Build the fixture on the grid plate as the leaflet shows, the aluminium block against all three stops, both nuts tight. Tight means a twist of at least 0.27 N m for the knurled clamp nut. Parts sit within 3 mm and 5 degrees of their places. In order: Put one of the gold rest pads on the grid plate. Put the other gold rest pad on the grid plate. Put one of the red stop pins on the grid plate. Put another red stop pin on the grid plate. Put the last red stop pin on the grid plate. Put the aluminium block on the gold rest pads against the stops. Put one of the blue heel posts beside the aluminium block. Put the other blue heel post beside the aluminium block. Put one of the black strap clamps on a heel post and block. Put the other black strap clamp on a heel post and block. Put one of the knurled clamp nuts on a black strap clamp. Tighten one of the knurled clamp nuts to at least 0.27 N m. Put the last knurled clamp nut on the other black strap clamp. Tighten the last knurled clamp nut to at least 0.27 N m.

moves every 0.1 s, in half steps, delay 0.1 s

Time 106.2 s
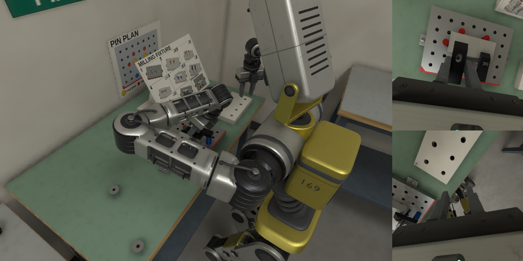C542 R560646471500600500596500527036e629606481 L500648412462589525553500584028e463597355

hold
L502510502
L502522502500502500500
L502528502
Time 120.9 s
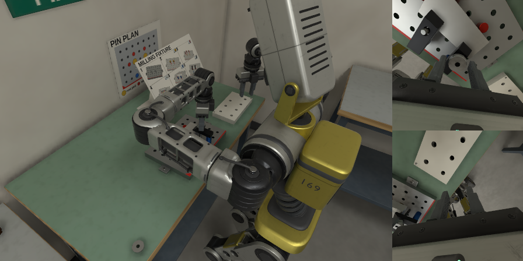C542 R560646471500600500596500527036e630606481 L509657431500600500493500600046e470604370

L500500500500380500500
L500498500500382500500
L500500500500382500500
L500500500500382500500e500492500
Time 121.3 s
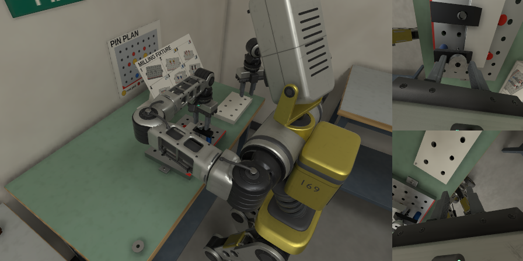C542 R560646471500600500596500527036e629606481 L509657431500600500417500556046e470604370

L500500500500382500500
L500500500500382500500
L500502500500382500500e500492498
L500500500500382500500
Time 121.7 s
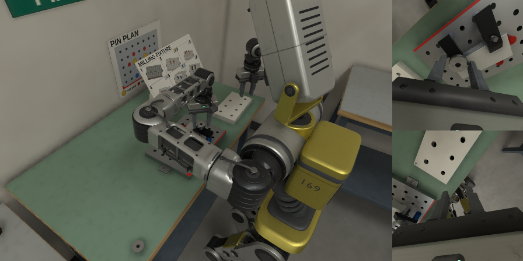C542 R560646471500600500596500527036e630606481 L509658431500600500408500460046e471602370

L500498500500382500500
L500500500500382500500e500490498
L500500500500382500500
L500500500500382500500
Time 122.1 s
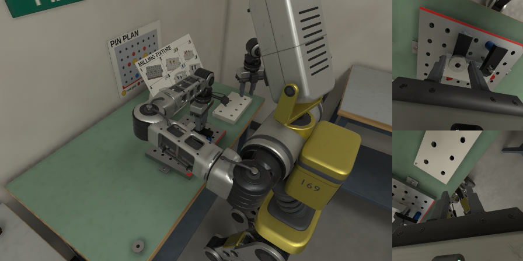C542 R560646471500600500596500527036e630606481 L509657431500600500463500407046e471600370

L500500500500382500500
L500500500500380500500e500490498
L500500500500388500460
L500500500500432500460
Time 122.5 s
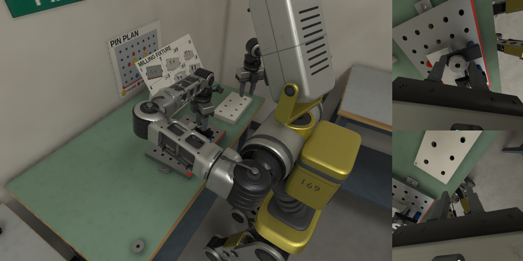C542 R560646471500600500596500527036e630606481 L509657431500600500550500413046e471599370

L500500500500476500465
hold
hold
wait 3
L500500500500550500500
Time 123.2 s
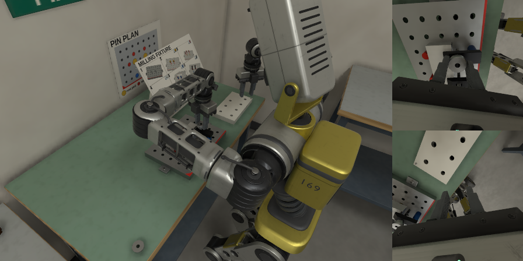C542 R560646471500600500596500527036e630606481 L509657431500600500566500425035e471598369

L500500500500600500500e500502500
L500500500500618500500
L500500500500618500500
L500500500502618500500
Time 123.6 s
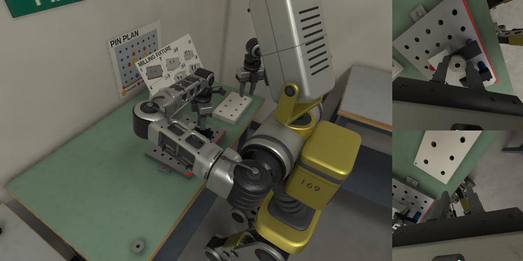C542 R560646471500600500596500527036e630606481 L509657430500600499513499401035e471599370

L500500500502618500500e498506498
L500500500500618500500
L500500502500620500500
L500500502500620500500e500508502
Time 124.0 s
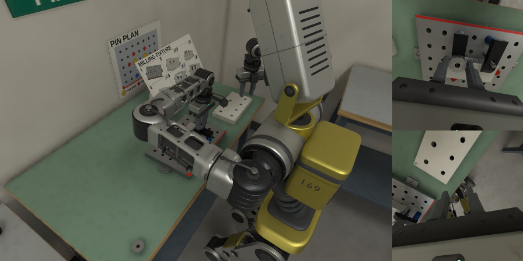C542 R560646471500600500596500527036e630606481 L509657430500600500431500428035e470601369

L500500502500618500500
L500500502500618500500e500502500
L500500502500618500500
L500500502500618500500
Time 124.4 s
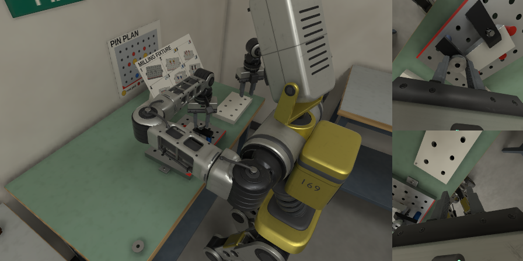C542 R560646471500600500596500527036e630606481 L509658430500600500400500509035e470603369

L500500502500618500500e500502500
L502500502500620500500
L502500502500620500500
L502500502500618498500
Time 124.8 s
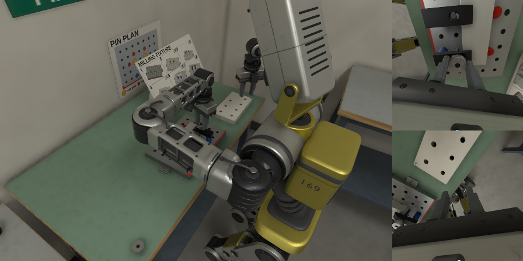C542 R560646471500600500596500527036e630606481 L508658430500600500445500584035e470604369

L502500502500618498500e500500500
L502500502500620500500
L502500502500620500500
L502500500500618500500
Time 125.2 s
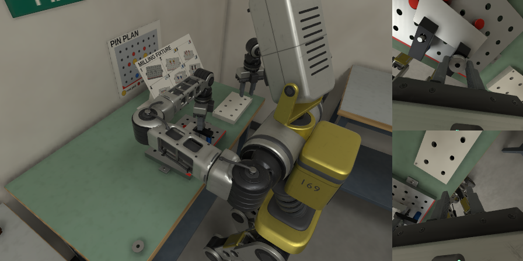C542 R560646471500600500596500527036e630606481 L508658431500600500531500595035e470604370

L502500500500618500500e500502500
L502500500500618500500
L502500500500618500500
L502500500500620500500e500502500
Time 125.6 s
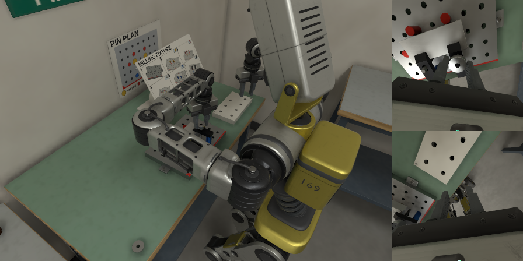C542 R560646471500600500596500527036e630606481 L509658431500600500597500525035e470606370

L500500500500612500515
L500500500500568500511
L500500500500524500500
hold
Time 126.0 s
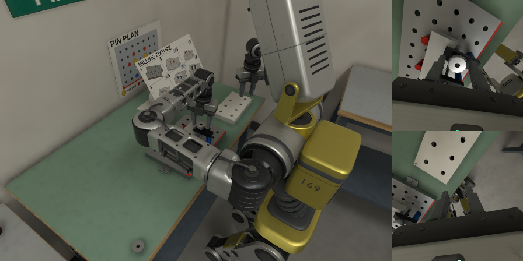C542 R560646471500600500596500527036e630606481 L509658431500600500593500463050e470606370

L500500500500492500500
L500500500500450500500
L500500500500404500500e500496500
L500500500500384500500
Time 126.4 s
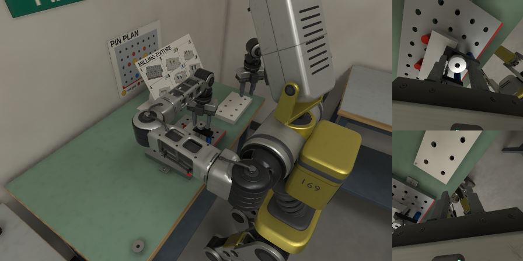C542 R560646471500600500596500527036e630605481 L509658431500600500599500486046e470606370

L500500500500382500500e502492502
L500500500500382500500
L500498500500382500500
L500498500500382500500
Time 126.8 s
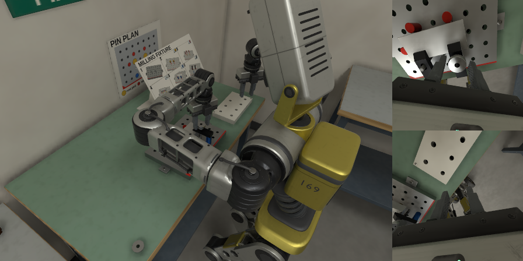C542 R560647471500600500596500527036e629607481 L509658431500600500580500560046e470605370

L500502500500382500500e500494500
L500502500500382500500
L500500500500382500500
L500500500500382500500e498496496
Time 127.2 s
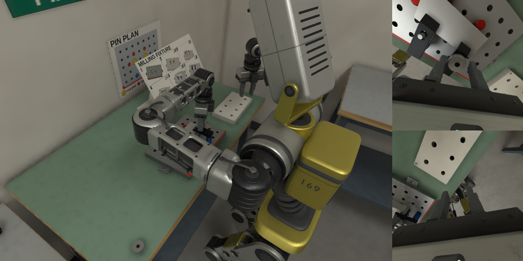C542 R560646471500600500596500527036e629606481 L509658431500600500504500600046e470604370

L500500500500380500500
L500500500500380500500
L500500500500382500500e500492498
L500500500500382500500
